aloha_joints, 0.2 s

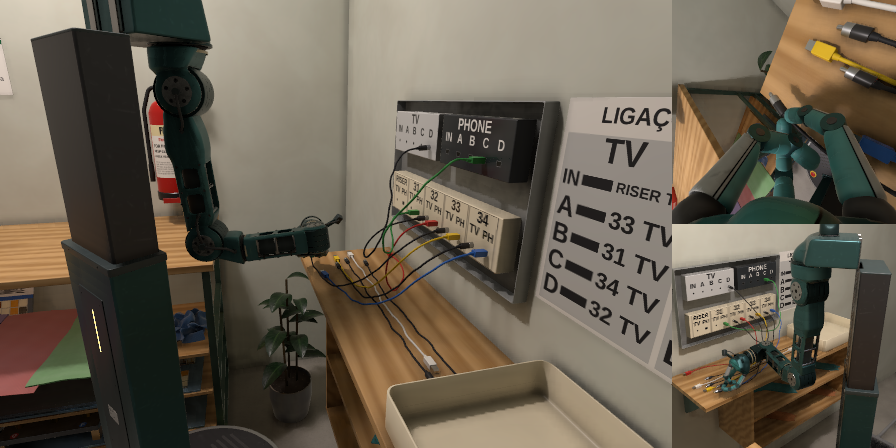R joints 48 -3 100 84 -95 97, 415 -59 46, 48 50 -72, -49 -53 -69, 13, tips 0 29 104, 9 5 150, -6 3 148. Torso joints 722. Base. Camera -421 -826 493, 75 60 -30, 63 -78 1
[0.840, -0.044, 1.748, 1.472, -1.664, 1.688, 0.09, 0.000, 0.029, 0.104, 0.009, 0.005, 0.150, -0.006, 0.003, 0.148, 0.722, 0.000, 0.000, 0.000]

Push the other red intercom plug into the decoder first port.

[0.781, 0.039, 1.684, 1.482, -1.676, 1.712, 0.10, 0.000, 0.029, 0.105, -0.003, -0.002, 0.142, 0.011, -0.007, 0.136, 0.722, 0.000, 0.000, 0.000]
